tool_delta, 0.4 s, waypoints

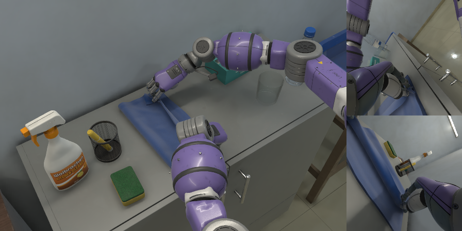R -76 855 811, -52 84 14, -64 -28 -71, 0, tips 15 46 124, 25 57 127, 4 42 122, -12 47 122. L 75 858 598, -27 94 22, -81 -10 -57, 0, tips 14 -39 125, 25 -52 125, 7 -53 126, -11 -43 56. Camera 889, -2 76 65, 100 2 0

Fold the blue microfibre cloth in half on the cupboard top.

R500500500500501500519t501481501i497511498m498525503r499522500 L500500500500500500514t501511498i499485500m499486498r501502507
